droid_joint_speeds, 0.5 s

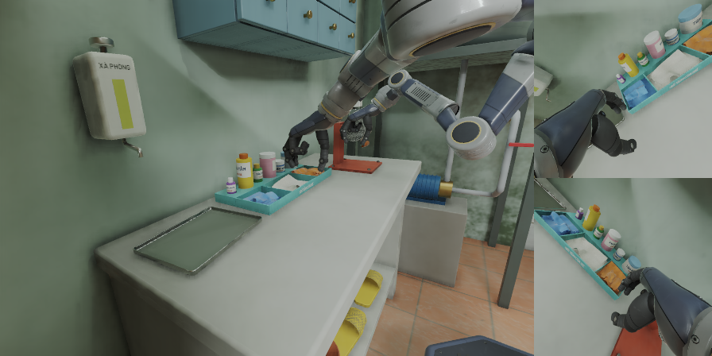R joints -29 37 54 98 0 -87 -44, 558 -223 152, 13 4 -99, 95 27 13, 42, tips 15 18 124, 24 75 125, 6 75 125, -10 40 66, -22 39 60. L joints 46 82 -101 101 41 -62 70, 550 164 152, 7 0 -100, -100 -1 -7, 60, tips 14 -9 124, 24 -84 125, 6 -85 125, -10 -40 66, -22 -39 60. Torso joints 565. Base. Camera 250 731 312, 58 -76 -29, -81 -59 -5

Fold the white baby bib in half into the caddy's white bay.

done
